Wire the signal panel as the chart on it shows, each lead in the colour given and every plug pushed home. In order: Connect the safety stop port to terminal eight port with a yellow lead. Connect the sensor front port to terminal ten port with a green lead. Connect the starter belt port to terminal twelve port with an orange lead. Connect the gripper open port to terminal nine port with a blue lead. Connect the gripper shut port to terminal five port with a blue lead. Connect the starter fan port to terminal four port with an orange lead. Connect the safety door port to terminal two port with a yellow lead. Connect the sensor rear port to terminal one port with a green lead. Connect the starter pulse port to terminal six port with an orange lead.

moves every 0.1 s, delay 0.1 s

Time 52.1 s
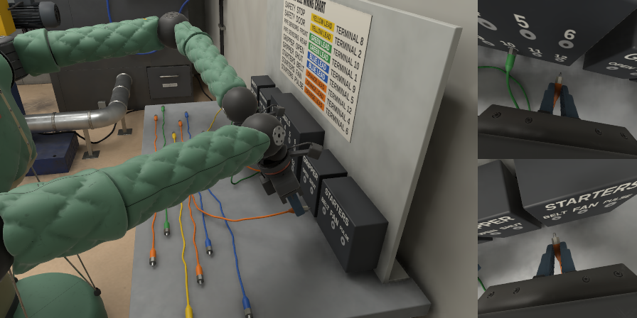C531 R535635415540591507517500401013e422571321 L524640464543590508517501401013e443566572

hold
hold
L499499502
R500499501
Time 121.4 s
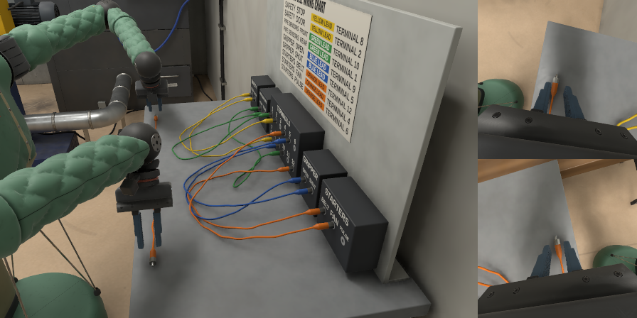C531 R454643395506591460402499483026e400570304 L422643578493591541599501514026e361569662

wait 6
R499499501 L499499501
hold
L499499501
hold
L499499500
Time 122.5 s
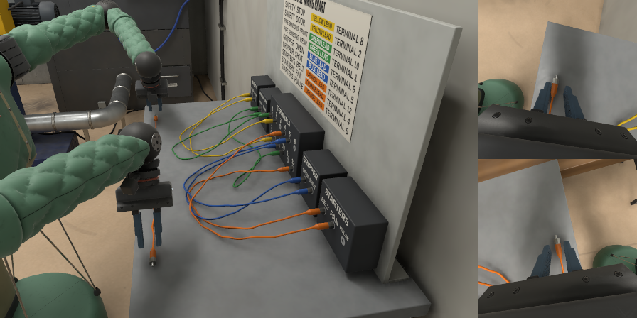C531 R454643395506591460402499482026e400570304 L422643578493591541599501514026e361569662

R500501500 L499500500
R500508500500501500500 L497508500500499500500e506500497
R501516501 L496516500500498499500
R501518501500501500500 L497519501500498499500
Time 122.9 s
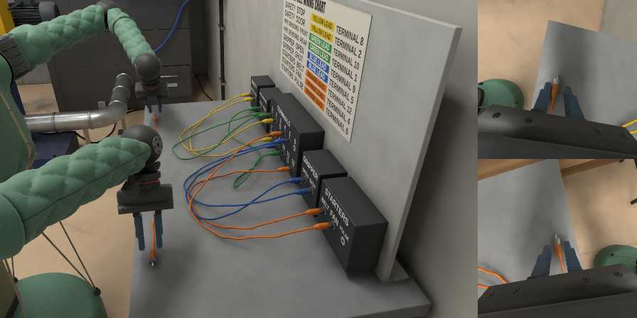C531 R454646395506591460401499483026e401570304 L421645578493591541599501515026e361569662

R500515501 L498517502
R499510500 L499513502
R499507500e505500503 L498509501
R499503500 L498504500
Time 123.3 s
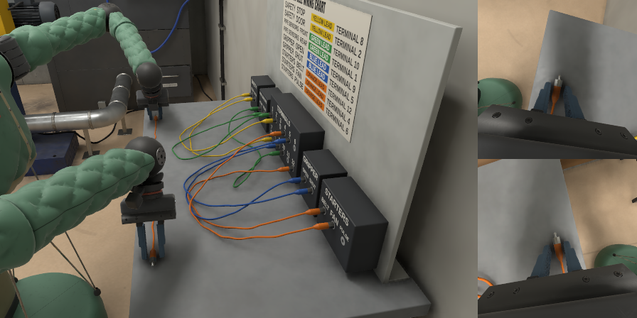C531 R454652396506591460401499484025e403573305 L421652579493591541599501516026e361572662

hold
R499502500501500500475 L499502500500500500475
hold
L499502500500500500500
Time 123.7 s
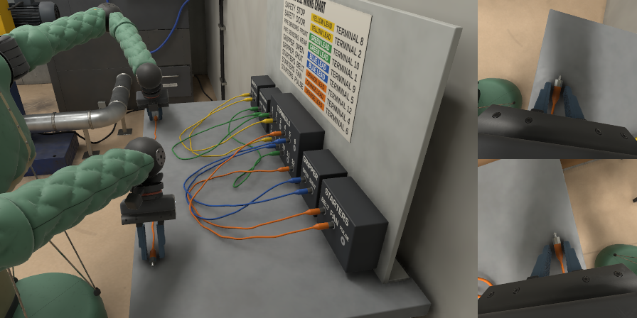C531 R454652396506591460401499484024e403572305 L421652579493591542599500516025e362572662

L500502500
hold
hold
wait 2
R502493502500496500500 L505488497500504500500
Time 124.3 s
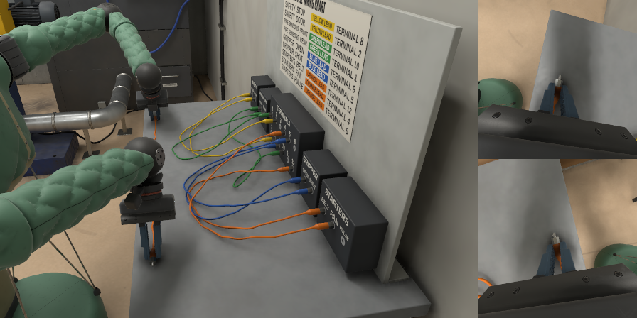C531 R454652396506591460401499484013e403572305 L420652579492591542599501516013e362572662

R505484505500492500500 L510473494500508500500
R505473507500489500500 L513457490500512500500e509480494
R504467507500486499500 L515449487500515499500e511475492
R505465507500485499500 L519451480500516499500
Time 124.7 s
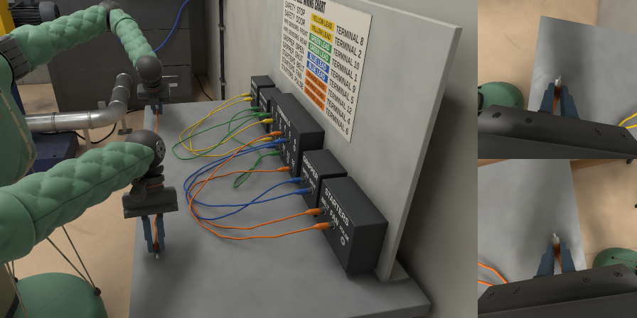C531 R456647398509591461403499474013e403570305 L425643577497591542600501505013e363568661

R507465508500484500500 L525459474500517500500
R511470508500484500500 L531476467500516501500
R515473507500485500500e502488504 L536488462500515500500e547483472
R519480504500485500500e502490503 L538494459500516500500e548485469
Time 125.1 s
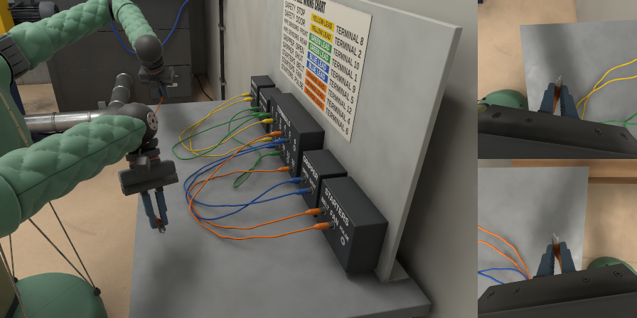C531 R460632401519591464412500452013e402565305 L435626566507591542598501482013e373558655

R523486501500485500500 L536494460500515499500e545490468
R528492498500484499500 L535495458499515499500e543492467
R532495496500484499500 L535494457499515499500e541491466
R533498495500485499500 L536494457500515500500
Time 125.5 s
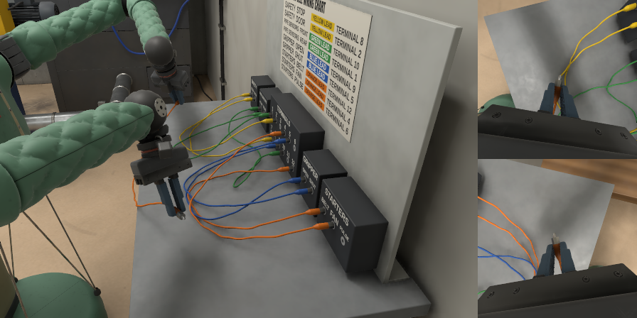C531 R470627402526591469425499434013e401562305 L451624548516591539592501460013e392552641

R535499495500485499500 L538494456500515500500
R536498494500484500500 L539497456499515500500
R536496494500484500500 L537499459499515499500
R536496495501484499500e505501504 L535498460500515499500e530499466
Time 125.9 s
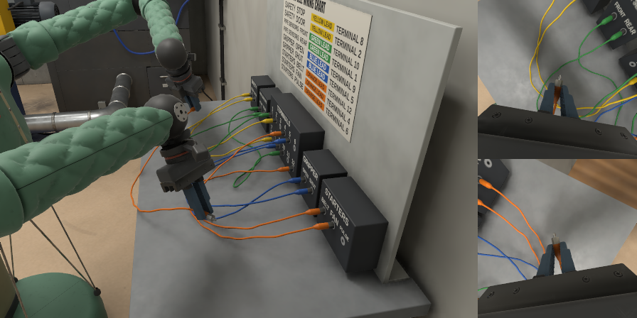C531 R485627400532591476442499418013e401563305 L467623529523591535581502441013e408550627

R535497496501484499500e507500505 L533495459500515499500e528498464
R534498496500484499500 L534493457499515499500e528500462
R533500497500485499500 L535493457499515500500
R534499496500485499500 L535493456499516500500
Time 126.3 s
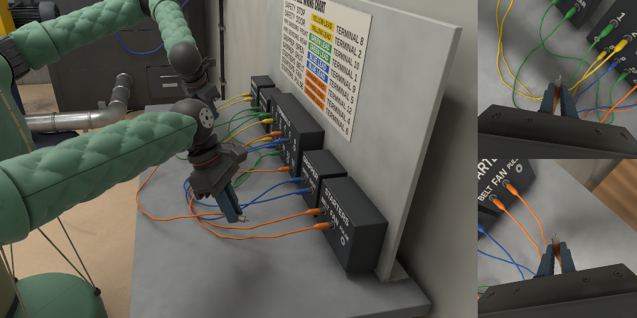C531 R501626397537592485463500407013e402563306 L483621511531591529566501425013e420548612

R533498495500485499500 L532494458499515499500
R532497495500484499500 L532494459499515499500
R532497496500484499500 L533494459500515499500
R532499496500485500500 L535495460500515499500e520506461
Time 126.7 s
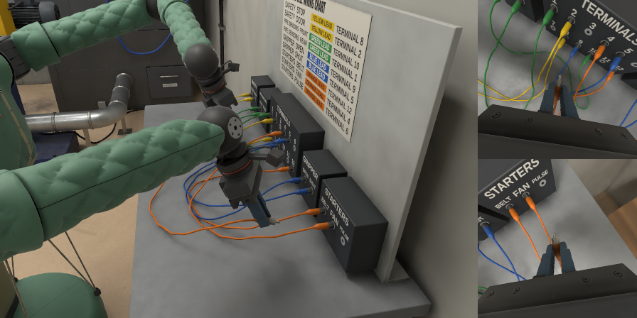C531 R516626395540591494485500401013e404564307 L498619492536591520547501412013e429549597

R534500495500485500500e517502513 L537495460499515499500e519507460
R534502495500486499500e517503513 L537495460499515499500
R531505495500487499500e517505513 L536497461500514499500
R523513494500491499500 L531507470500510499500
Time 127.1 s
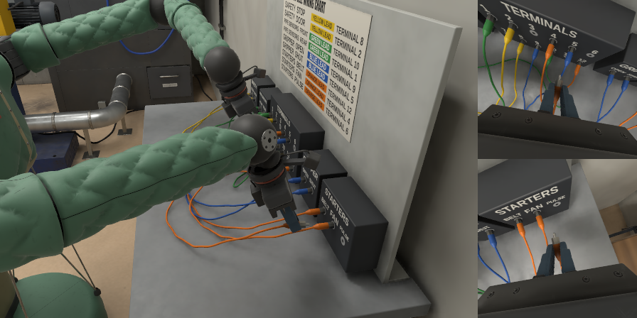C531 R531627392540591503508500400013e409565311 L513618474539591512527501404013e437550582

R514518494500495499500 L524519482499506500500
R508516497 L516521492
R505509500 L510514498
R501503502 L503506500500500499500
